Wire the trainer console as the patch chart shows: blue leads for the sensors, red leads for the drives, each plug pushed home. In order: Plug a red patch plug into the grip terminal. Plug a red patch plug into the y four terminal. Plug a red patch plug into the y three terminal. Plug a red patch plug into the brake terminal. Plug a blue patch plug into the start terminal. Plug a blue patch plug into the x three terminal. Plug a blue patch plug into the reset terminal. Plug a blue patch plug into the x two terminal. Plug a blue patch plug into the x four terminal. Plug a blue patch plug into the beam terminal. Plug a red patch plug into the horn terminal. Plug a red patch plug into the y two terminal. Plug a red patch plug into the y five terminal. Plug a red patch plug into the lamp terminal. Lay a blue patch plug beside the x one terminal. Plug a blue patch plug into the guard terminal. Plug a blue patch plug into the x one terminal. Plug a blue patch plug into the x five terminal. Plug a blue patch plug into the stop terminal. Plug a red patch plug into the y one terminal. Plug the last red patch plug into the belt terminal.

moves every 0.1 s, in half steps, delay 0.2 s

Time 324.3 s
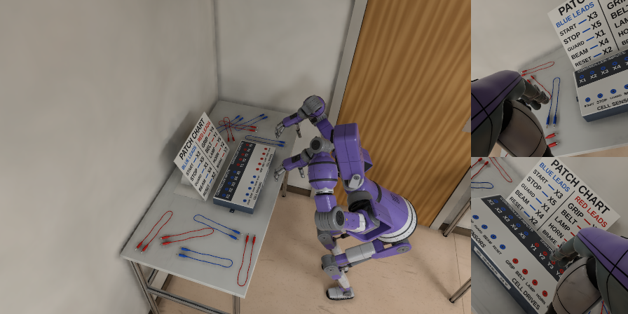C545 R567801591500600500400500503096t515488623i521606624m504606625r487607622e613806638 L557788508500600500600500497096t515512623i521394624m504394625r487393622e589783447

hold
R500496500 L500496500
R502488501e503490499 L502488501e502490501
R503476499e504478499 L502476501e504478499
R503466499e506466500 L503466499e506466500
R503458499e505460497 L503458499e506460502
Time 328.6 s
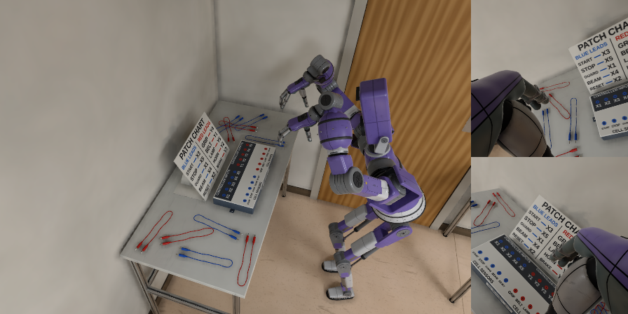C545 R568749585504599485400504500096t515488623i521606624m504606625r487607622e618755636 L557733508500600500600500497096t515512623i521394624m504394625r487393622e595732451

R531506445448496478500e523520518
R538498443442498472500e525522519
R542490445439500467500e525526519
R548478445433504460500e528524518
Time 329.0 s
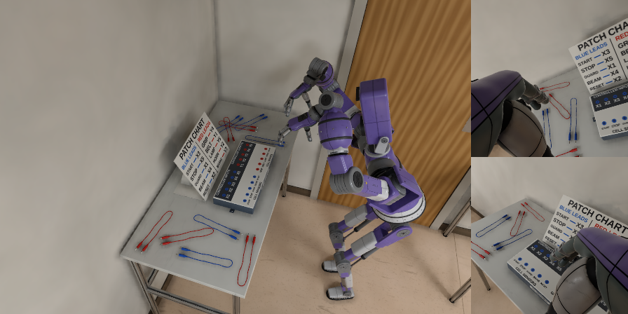C545 R574751574516589457401515493096t515488623i521606624m504606625r487607622e622758639 L557733508500600500600500497096t515512623i521394624m504394625r487393622e595732451

R549464449429506453500e535524520
R548450457424508443500e538522519 L500500500
R543436468423508436500e542524520
R534426480419510426500e542526519
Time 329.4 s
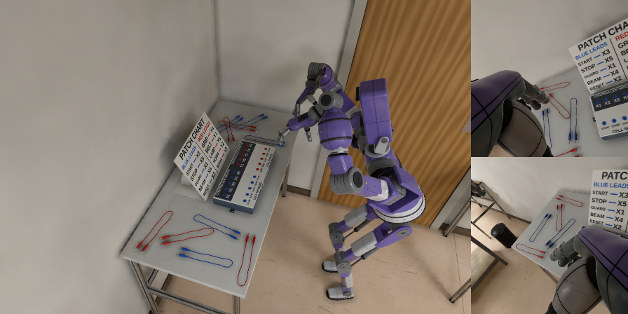C545 R584745561534554423408536484096t515488623i521606624m504606625r487607622e628763643 L557733508500600500600500497096t515512623i521394624m504394625r487393622e595732451

R520416496419512420500e545522517
R503414516418512411500e547522516
R486414535416512404500e552520515
R465426554415510395500e556520510
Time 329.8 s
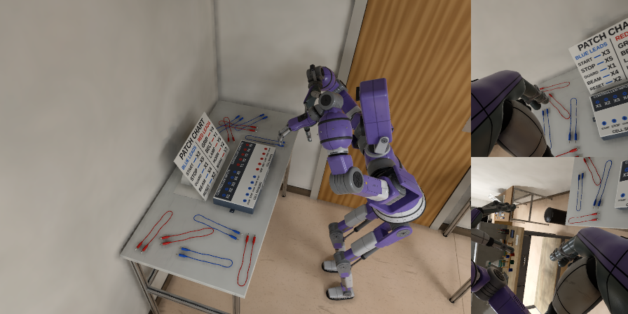C545 R591728556538486408431562462096t515488623i521606624m504606625r487607622e636767647 L557733508500600500600500497096t515512623i521394624m504394625r487393622e595732451

R447440571413510390500
R431462586413510388500
R418488599411508383500
R413518608410508385500
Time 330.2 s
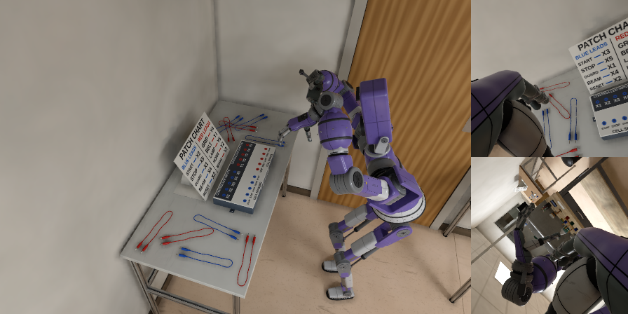C545 R584710567496423436474563427096t515488623i521606624m504606625r487607622e647771649 L557733508500600500600500497096t515512623i521394624m504394625r487393622e595732451

R416546611411510390500
R424568612409510393500
R438584610410512398500
R455594601414514403500
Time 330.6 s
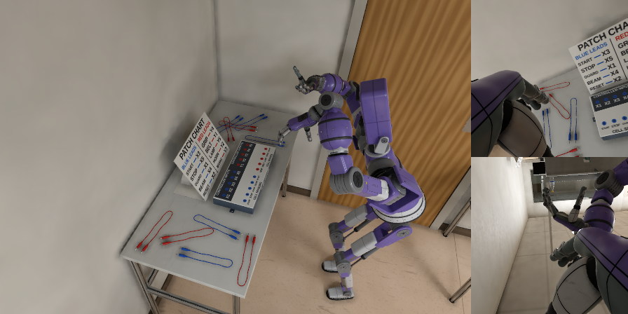C545 R564712590429430489503513401096t515488623i521606624m504606625r487607622e658772650 L557733508500600500600500497096t515512623i521394624m504394625r487393622e595732451

R472600594415516408500
R491600583419518414500e531502496
R508594570428518421500e529500495
R524586555436514426500e523498495
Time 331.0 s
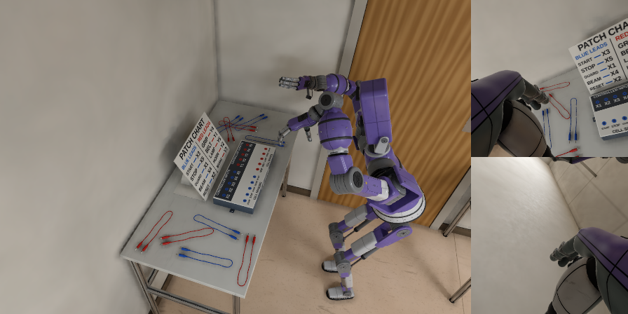C545 R552734612402497521482456412096t515488623i521606624m504606625r487607622e668772650 L557733508500600500600500497096t515512623i521394624m504394625r487393622e595732451

R537578540446510429500e523492495
R550566527455506434500
R558556515464500439500
R568544506472492444500
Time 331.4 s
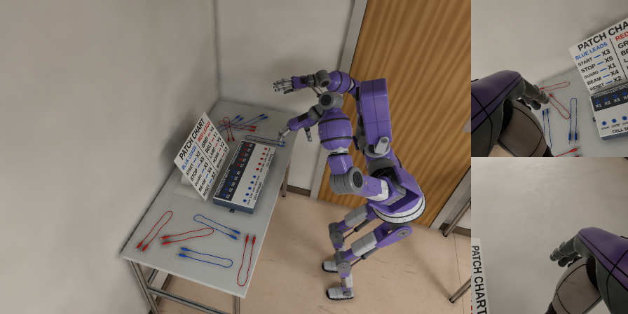C545 R557754624420557518445441441096t515488623i521606624m504606625r487607622e673772649 L557733508500600500600500497096t515512623i521394624m504394625r487393622e595732451

R572532499479486451500
R573520495485480457500e512488496
R575510491489476463500e512486496
R571502490491474470500e508486496
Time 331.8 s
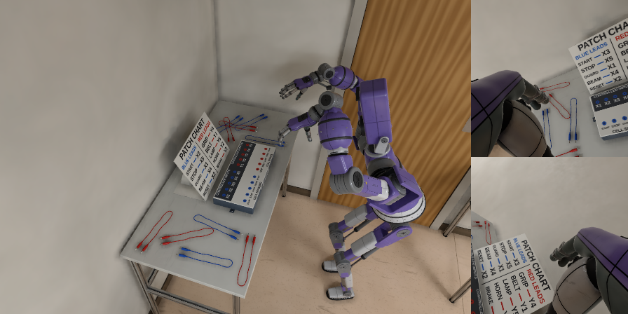C545 R571765625448585501426455450096t515488623i521606624m504606625r487607622e677771648 L557733508500600500600500497096t515512623i521394624m504394625r487393622e595732451

R567496489494474475500e505490497
R560494491496474480500e503492499
R555490493497474484500e503492499
R547488493498476489500e503492499
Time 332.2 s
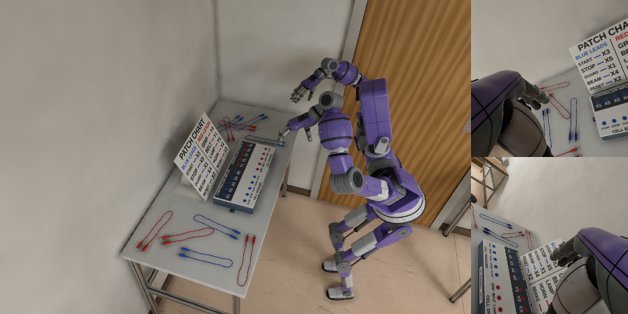C545 R587766623469594487427468440096t515488623i521606624m504606625r487607622e679768647 L557733508500600500600500497096t515512623i521394624m504394625r487393622e595732451

R540490494497480490500e503496499
R533492496497484495500e503498499
R524494498499488497500e503500499
R515494499499492497500e503496499
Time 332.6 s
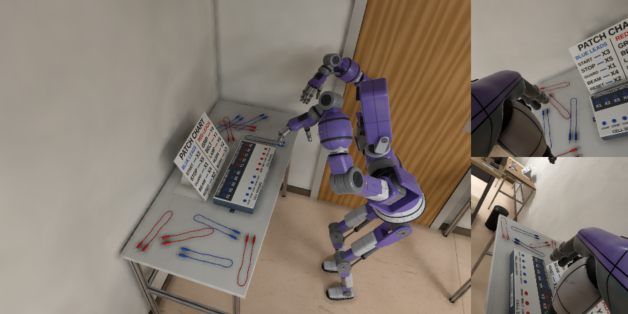C545 R598764621480596481435473429096t515488623i521606624m504606625r487607622e680767646 L557733508500600500600500497096t515512623i521394624m504394625r487393622e595732451

hold
hold
hold
Lm500502500
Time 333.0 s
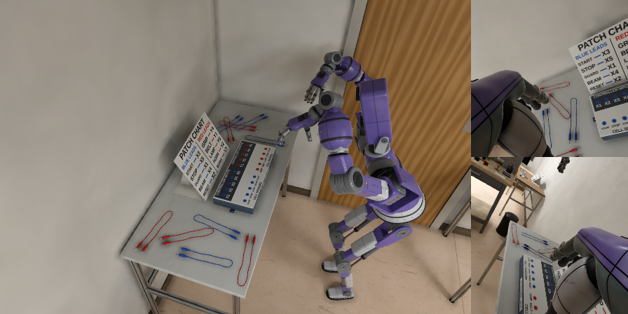C545 R601763621483596479439473425096t515488623i521606624m504606625r487607622e681766646 L557733508500600500600500497096t515512623i521394624m504394625r487393622e595732451

R501500498 Li498500500m500519499r500511501
R501500498500498500500 Li496500500m500544485r500542494
Li495500500m502555462r502563467
Lm502541456r503551448
Li498500500m502517469r503523456
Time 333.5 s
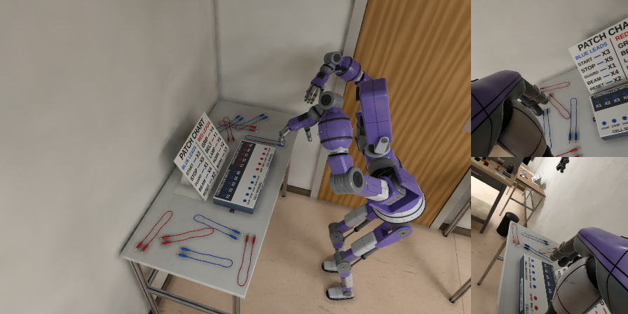C545 R601763620483596479440473425096t515488623i521606624m504606625r487607622e681766646 L557733508500600500600500497092t515512623i519394624m504417622r487410622e595732451

hold
Lm500501494r500500492
Li500501500m500500496r500499496
L496514494t500494501i500506501e505502485
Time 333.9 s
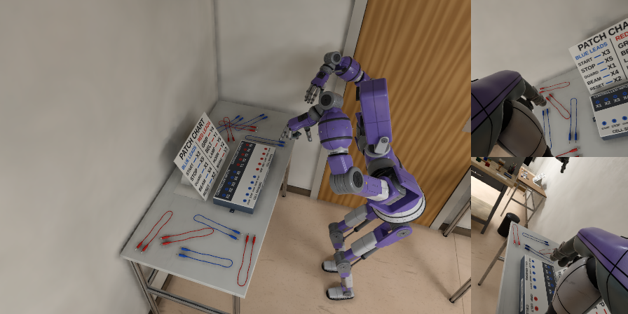C545 R601763620483596479440473425096t515488623i521606624m504606625r487607622e681766646 L557733508500600500600500497072t515512623i516395624m506456579r490461570e595732451

L490534486502500501500t500489501i500511501e510510463
L480562472504502499500t500488501i500510501e514522439
L472588459509504499500t500492500i500507500e511546424
L466606451511504499500t500495500i500505499
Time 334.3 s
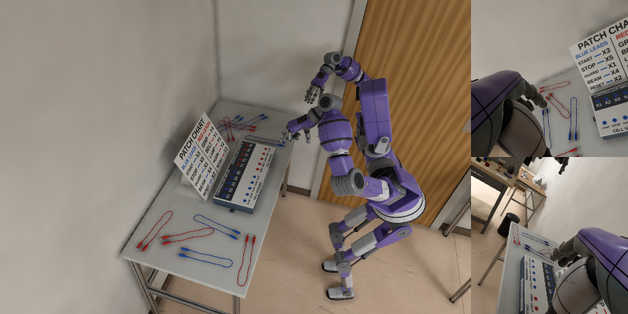C545 R601763621483596479440473425096t515488623i521606624m504606625r487607622e681766646 L556736507500600500600500497063t515506624i516401625m506456575r490460566e596733448

L464612450513504500500t500496500i500503500
L464612452515506499500t500491500i500509500m500500498r500500498
L462616449515506499500t499499499i499501499m500500499r499500500
R500500500 L464612450515506499500t499501499
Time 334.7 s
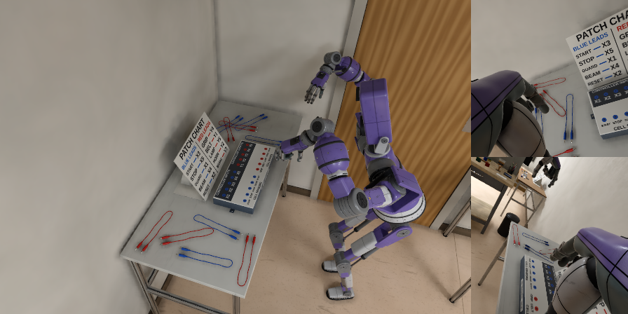C545 R601763620483596479440473425096t515488623i521606624m504606625r487607622e681766646 L549756498500600507600500494049t515497624i516410625m506456575r490460566e597745432

L464616450515506499500m500500501r500500501
L465614452518506498500t499501500
L465614452518506498500t500501500
L465612454518508498500
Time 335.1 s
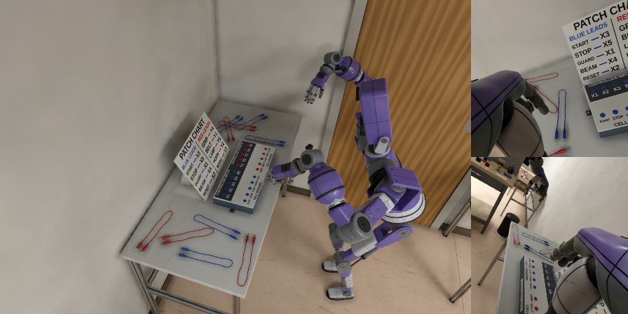C545 R601763620483596479440473425096t515488623i521606624m504606625r487607622e681766646 L542779489502598518599500490047t515495623i515411624m506456574r490460566e602763419

L462618451518508498500t501500500
L462614451517506499500
L462612451517506499500e523540487
L462614451515506499500e515534492
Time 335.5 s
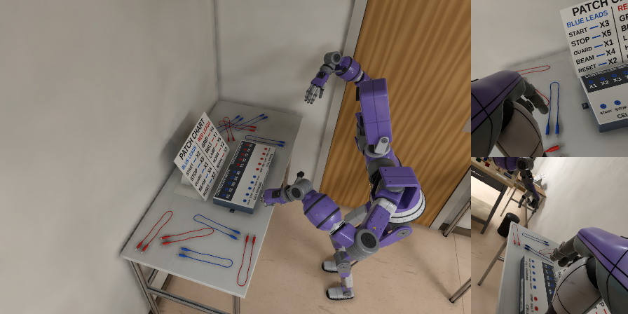C545 R601763621483596479440473425096t515488623i521606624m504606625r487607622e681766646 L535803480505595530599499484048t514496623i515411624m506456574r490460566e610777412

L464614452513504498500
L465620452513504498500
L465616454511504498500
L470604463509502499500
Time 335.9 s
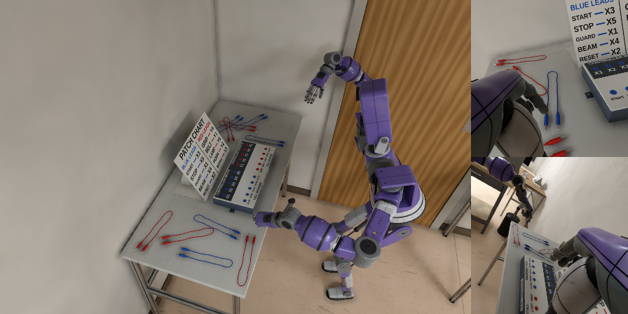C545 R601763621483596479440473425096t515488623i521606624m504606625r487607622e680766646 L527826470508592539598500480048t515496623i515411624m506456574r490460566e613785410

L480590472506502500500
L489570484
L496550494
L498526499
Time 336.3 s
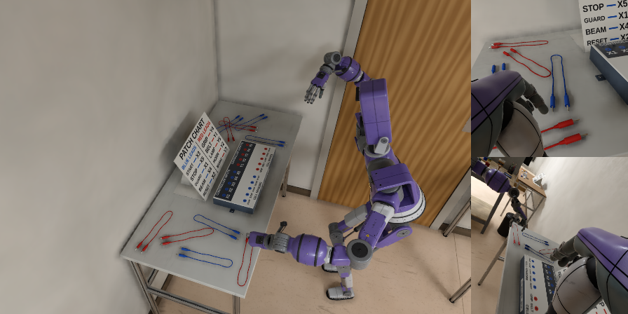C545 R601763621483596479440473425096t515488623i521606624m504606625r487607622e680766646 L522847463511588546597500478048t515496623i515411624m506456574r490460566e611795414

hold
L500502500
hold
hold
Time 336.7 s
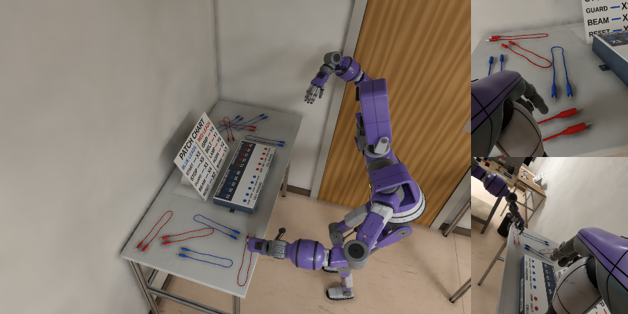C545 R601763621483596479440473425096t515488623i521606624m504606625r487607622e680766646 L521854462510588546597500477048t515496623i515411624m506456574r490460566e610798415

L503500510
L506502525
L509508541
L513514549501498498500
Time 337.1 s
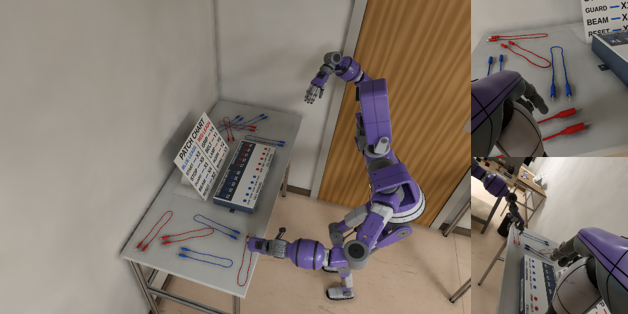C545 R601763620483596479440473425096t515488623i521606624m504606625r487607622e680766646 L521854463510588546597500478048t515496623i515411624m506456574r490460566e610798415

L511524542e494502506
L506536527
L502540511502500501500
L503538505
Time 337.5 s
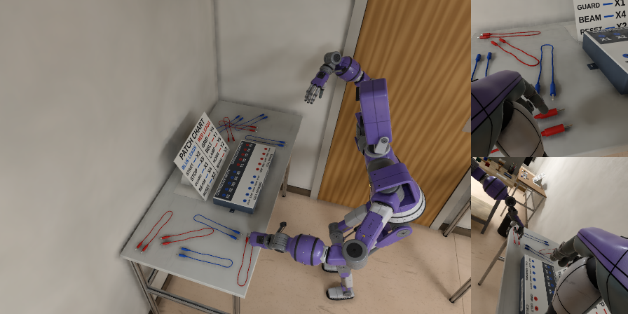C545 R601763621483596479440473425096t515488623i521606624m504606625r487607622e680766646 L523858472510588546598500478048t515496623i515411624m506456574r490460566e609799416

L502524501
L500510500
L490504503
L477500507
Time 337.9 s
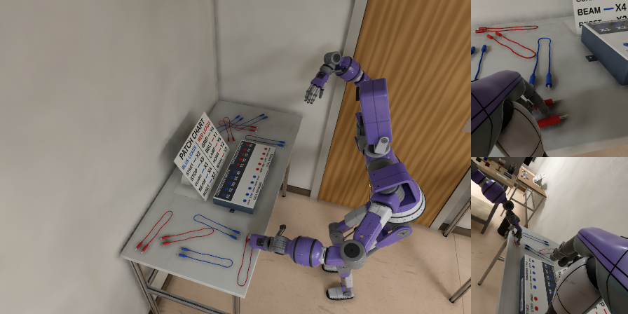C545 R601763620483596479440473425096t515488623i521606624m504606625r487607622e680766646 L524864473510588547598500478048t515496623i515411624m506456574r490460566e609802418

L468500508
L464500507
L473500504t500496496i500506491
L489500501t500491488i501512484
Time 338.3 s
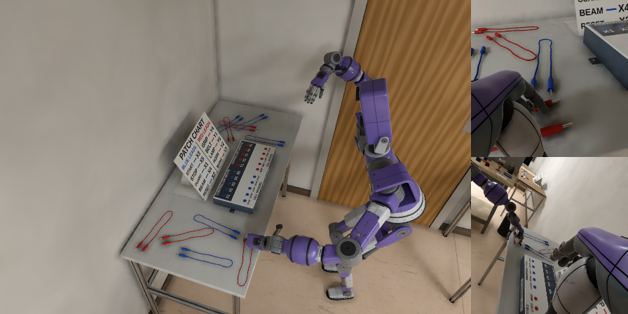C545 R601763621483596479440473425096t515488623i521606624m504606625r487607622e680766646 L519864474510588547598500478048t515496623i515411624m506456574r490460566e606803421

L501504498t501489484i502510486
L504510499t501490487i502509492
L502514501t501489493i501509498
L502514501t501490498i501510500
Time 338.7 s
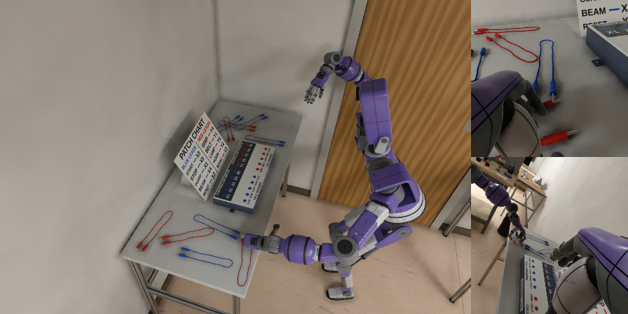C545 R601763621483596479440473425096t515488623i521606624m504606625r487607622e680766646 L517865474510588547598500478031t516485610i516423608m506456574r490460566e604804424

L500514500t501490499i500505500
L500510500t501496500i500501500
L500506500t500501499i501504498m500500499r500500499
Lt499504500i500502500m500501500r500501500
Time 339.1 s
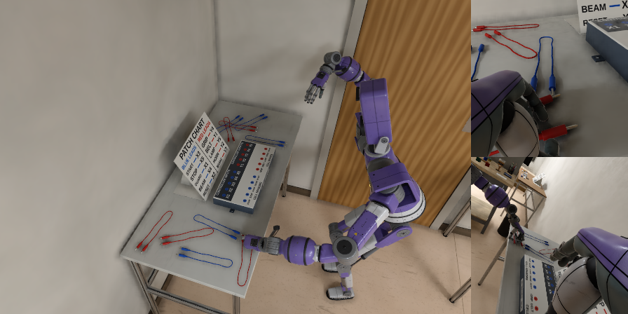C545 R601763621483596479440473425096t515488623i521606624m504606625r487607622e680766646 L517868474510588547598500478014t517473606i517433608m506456574r490460566e604806424

L500502500t500499500r500501500
Li500500501m500500501
Li500501500r500499500
Lt500498499i501505498m500499499r500499499
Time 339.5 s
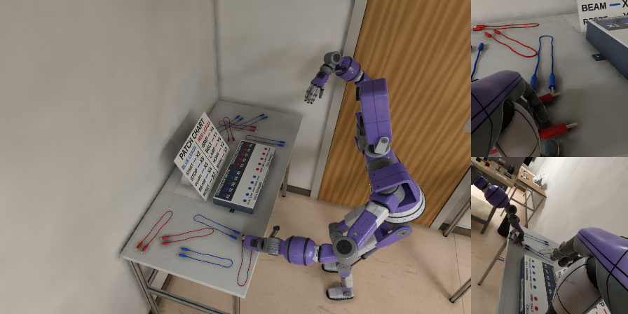C545 R601763621483596479440473425096t515488623i521606624m504606625r487607622e680766646 L517868474510588547598500478013t517474606i517434608m506457574r490460566e604806425

Lt500496500i500505500m500499500r500499500
hold
Lt500496501i500504501m500500501
Li500505500
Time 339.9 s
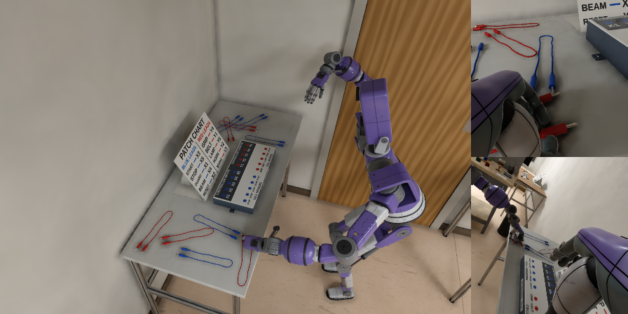C545 R601763621483596479440473425096t515488623i521606624m504606625r487607622e680766646 L517868474510588547598500478008t517470606i518438607m506456574r490459566e604806425

Lt500498500i500505500
Lt500497500i500505500
Lt500497500i500505500
Lt500500499i500502499
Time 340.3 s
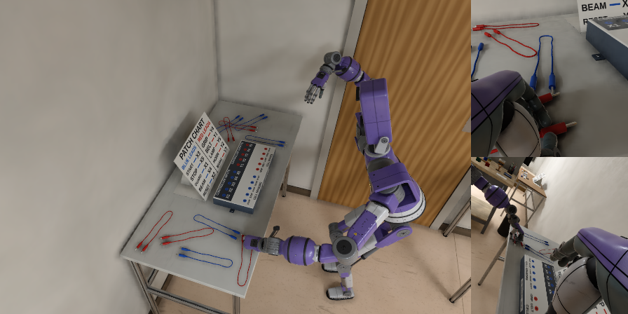C545 R601763621483596479440473425096t515488623i521606624m504606625r487607622e680766646 L517868474510588547598500478002t517467607i518443608m506456574r490459566e604806425

Lt501497497i501504496m500500498r500500498
Lt501493496i501507495m500500497r500500497
Lt501492496m500500497
Lm500500497r500500497
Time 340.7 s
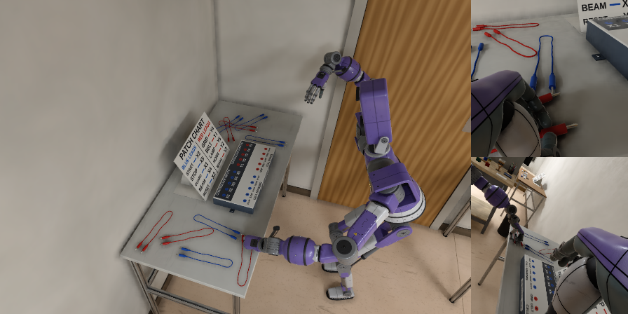C545 R601763621483596479440473425096t515488623i521606624m504606625r487607622e680766646 L517868474510588547598500478001t518466606i519444608m506456573r490459565e604806425

Lt500496498i501505498m500500497r500500497
Lt500497499m500500497
Lm500500497r500500497
Lm500500497
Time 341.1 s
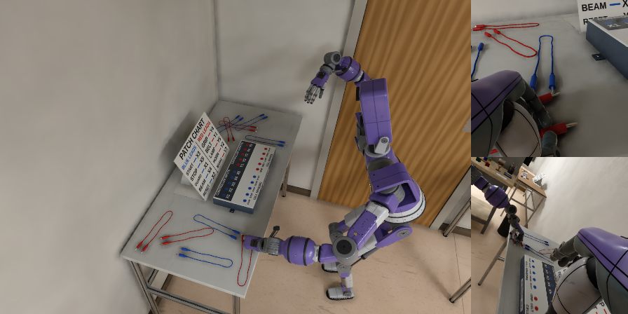C545 R601763621483596479440473425096t515488623i521606624m504606625r487607622e680766646 L517868474510588547598500478001t518466606i519444608m506456569r490459561e604806425

Lm500500497r500499498
hold
L500496500
L500490500
L501474498
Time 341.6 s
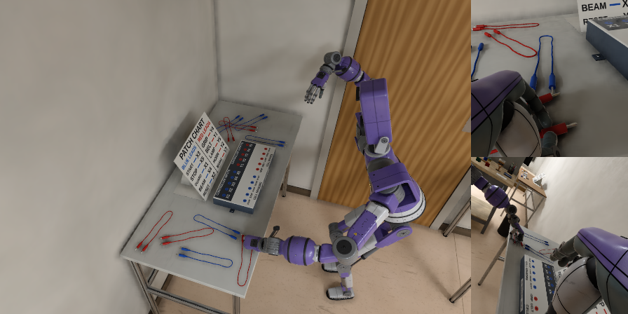C545 R601763621483596479440473425096t515488623i521606624m504606625r487607622e680766646 L517868474510588547598500478001t518466607i519444608m506456565r490458558e604806425

L503458499
L502438507496502501500e498460482
L502422520491508501500e492452487
L503420547481516506500t500495498i501505497m500499499r500499499e479450499
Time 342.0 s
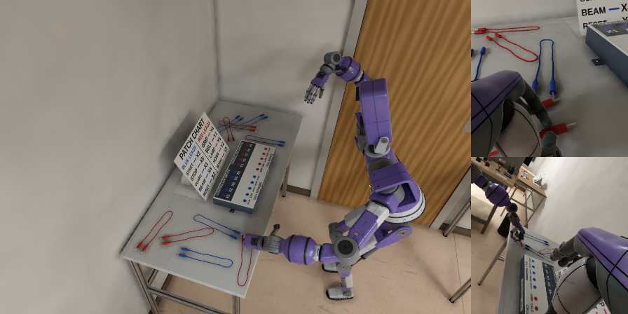C545 R601763621483596479440473425096t515488623i521606624m504606625r487607622e680766646 L517864474510588547598500479001t518466607i519444608m506456565r490458558e604804423

L507426585470524509500t500495497i501506496m500499498r500499498
L509438617457532515500t500494497i501507496
L506454631451538519500t501493496i502508495
L508470633449540527500t501492496
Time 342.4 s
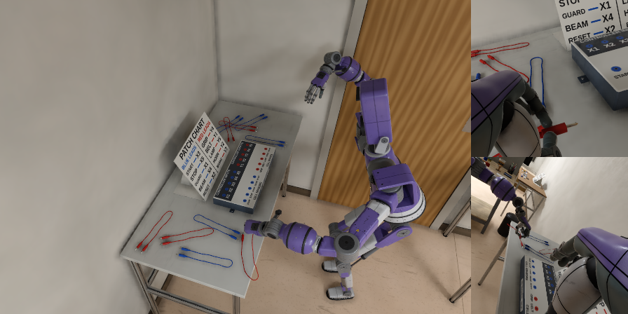C545 R601763620483596479440473425096t515488623i521606624m504606625r487607622e681766646 L518848483511593534595500469001t518466607i519444608m506455564r490457557e600794422

L510480634447542531500t500493496e436470588
L513486629450544536500t500496498i500505497m500500499e444472591
L515484625450546540500t500497498i500504497m500499500
L514486621456544544500m500500501
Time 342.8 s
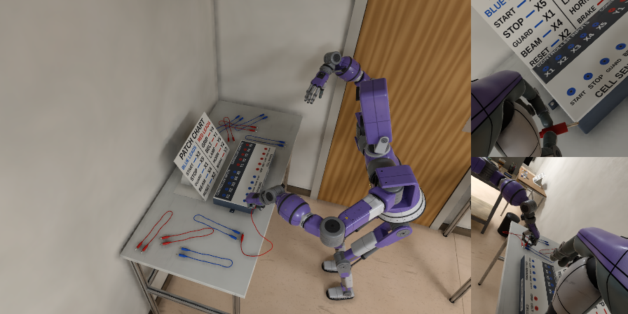C545 R601763621483596479440473425096t515488623i521606624m504606625r487607622e680766646 L519842508498600498583500444001t518466606i520445608m506455563r490457556e588788437

L515488617461542546500r500500501
L517490620464544549500e477492593
L516490622468544552500e482494595
L515490625471544554500e489502595
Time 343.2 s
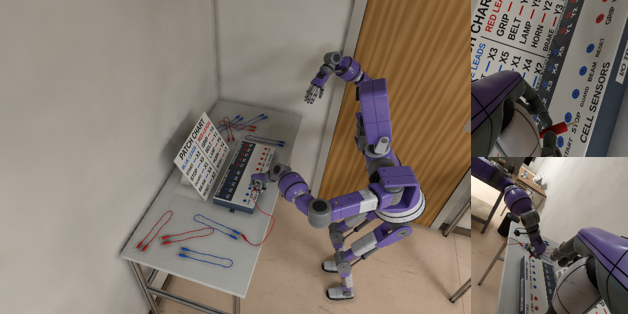C545 R601763621483596479440473425096t515488623i521606624m504606625r487607622e680766646 L521839532464589472562500421001t518466606i519444608m506455564r490457556e579785456

L513494623476540551500t500496498i500505498e496514592
L512494627481536549500t500495497i500506497m500500499r500500499e503518596
L510498626488530542500t501494497i501507497e513536593
L509508611494524532500t501493497i502508496e522560579
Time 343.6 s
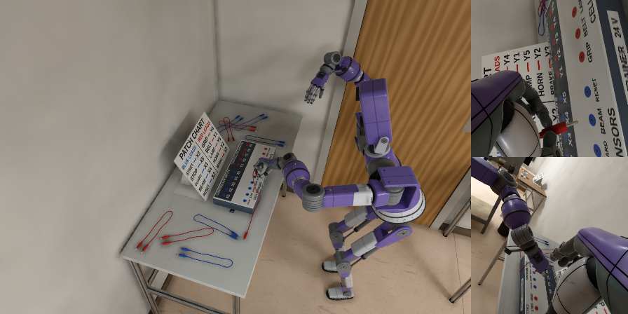C545 R601763621483596479440473425096t515488623i521606624m504606625r487607622e680766646 L522836557427563473535500406001t518466606i519444608m506455564r490457557e577785476

L507526580498514518500t501492496i502508495e527574558
L502534543499506508500i501509495e527570532
L501538515e521560513
L500526500e513540498
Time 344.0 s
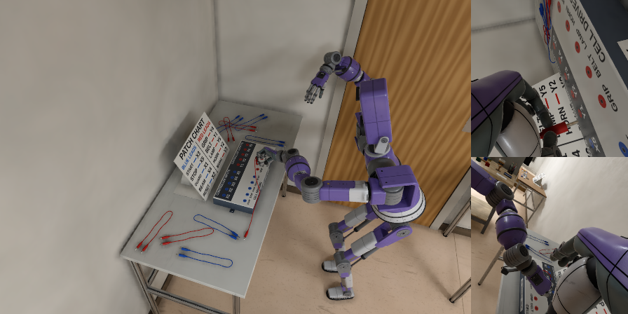C545 R601763621483596479440473425096t515488623i521606624m504606625r487607622e680766646 L524836580411543483519500402001t518466607i520445608m506455563r490457556e581795492

L501516498t500494497i501506496
Lt500496498i501504497
hold
Lm500500501r500500501
